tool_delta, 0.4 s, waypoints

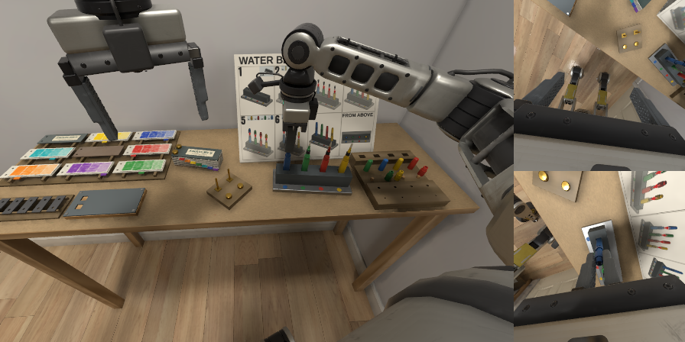R 78 313 404, 0 100 0, 9 0 100, 13. L -135 155 256, 0 100 0, 91 0 41, 110. Camera 447, 0 71 71, 100 0 0

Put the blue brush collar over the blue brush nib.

R500500510500500500487 L500500500
